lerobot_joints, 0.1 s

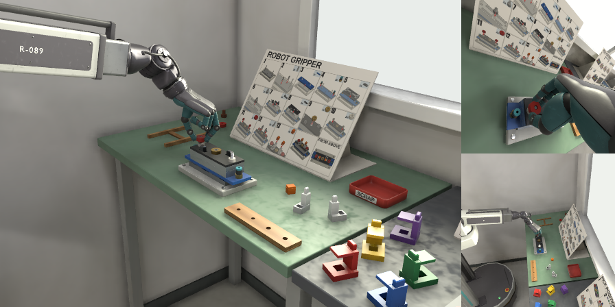R joints 8 77 48 -31 -53 58, 639 -146 97, 1 2 -100, 61 -79 -1, 19, tips 15 30 121, 23 65 123, 6 63 122, -8 28 65, -17 31 57. Torso joints 708. Base. Camera -277 -894 529, 75 54 -38, 58 -81 0
{"j1.pos": 8.0, "j2.pos": 76.9, "j3.pos": 48.4, "j4.pos": -30.7, "j5.pos": -52.9, "j6.pos": 58.4, "grip.pos": 20, "thumb_x.pos": 14.9, "thumb_y.pos": 30.1, "thumb_z.pos": 121.2, "index_x.pos": 23.3, "index_y.pos": 64.8, "index_z.pos": 122.5, "middle_x.pos": 5.6, "middle_y.pos": 63.3, "middle_z.pos": 121.8, "ring_x.pos": -7.7, "ring_y.pos": 28.1, "ring_z.pos": 64.7, "little_x.pos": -16.8, "little_y.pos": 31.1, "little_z.pos": 56.5, "t1.pos": 708.0, "forward.pos": 0.0, "left.pos": 0.0, "turn_left.pos": 0.0}

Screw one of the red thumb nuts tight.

{"j1.pos": 4.3, "j2.pos": 77.9, "j3.pos": 92.3, "j4.pos": -37.4, "j5.pos": -72.1, "j6.pos": 86.9, "grip.pos": 4, "thumb_x.pos": 16.9, "thumb_y.pos": 47.1, "thumb_z.pos": 115.2, "index_x.pos": 21.6, "index_y.pos": 53.3, "index_z.pos": 119.5, "middle_x.pos": 5.5, "middle_y.pos": 57.1, "middle_z.pos": 119.5, "ring_x.pos": -7.7, "ring_y.pos": 29.1, "ring_z.pos": 62.7, "little_x.pos": -16.3, "little_y.pos": 31.2, "little_z.pos": 57.1, "t1.pos": 708.0, "forward.pos": -0.1, "left.pos": 0.0, "turn_left.pos": 0.0}
